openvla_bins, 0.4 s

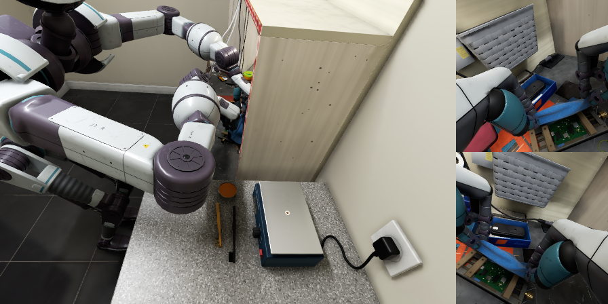R 10 -107 918, 6 57 82, 93 25 -25, 0, tips 21 46 154, 25 65 155, 9 56 78. L 67 -191 1002, -11 86 50, -91 -30 30, 0, tips 22 -49 153, 24 -68 156, 9 -56 79. Camera 647, 8 -71 -70

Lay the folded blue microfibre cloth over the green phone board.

112 131 143 126 129 126 0 128 128 128 128 128 128 128 128 128 112 131 143 128 129 127 0 128 128 128 128 128 128 128 128 128
